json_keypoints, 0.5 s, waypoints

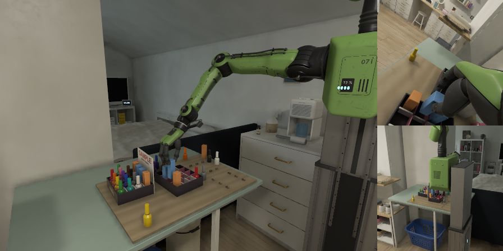R 426 -521 970, 3 2 -100, 100 -3 3, 20, tips 15 28 125, 24 63 126, 6 64 126, -10 42 56. Base. Camera 880 170 1310, -61 -76 -22, -78 62 0
{"arm": {"points": [422.2, -523.3, 1090.2, 405.8, -520.1, 969.7, 446.2, -521.3, 970.9], "thumb": [14.7, 27.9, 124.8], "index": [24.1, 62.6, 126.2], "middle": [6.3, 64.1, 125.5], "ring": [-9.8, 42.1, 56.1]}, "base": [0.0, 0.0, 0.000]}

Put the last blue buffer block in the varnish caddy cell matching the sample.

{"arm": {"points": [423.0, -524.9, 1048.6, 414.0, -521.8, 928.3, 439.5, -522.6, 929.1], "thumb": [17.1, 41.1, 121.2], "index": [22.9, 55.3, 123.9], "middle": [5.3, 58.1, 122.5], "ring": [-10.8, 43.1, 56.0]}, "base": [0.1, 0.0, 0.000]}
